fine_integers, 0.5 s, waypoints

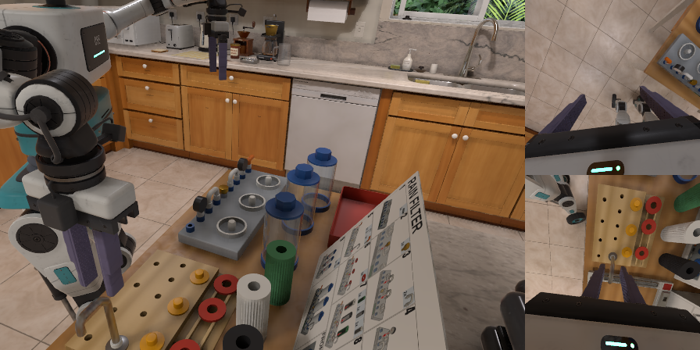R 265 -583 166, 0 1 -100, 88 -47 -1, 36. L 460 252 295, 0 0 -100, 21 -98 0, 128. Base. Camera 422 -960 536, 16 87 -47, 99 -15 5
26549,-58262,16646,-26877,-16076,-16,3594,45989,25244,29481,31212,3291,58,12800,0,0,0

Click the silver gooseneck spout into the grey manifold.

26603,-58143,7348,-26921,-16100,45,3594,45988,25238,29481,31213,3290,57,12800,9,-5,-2
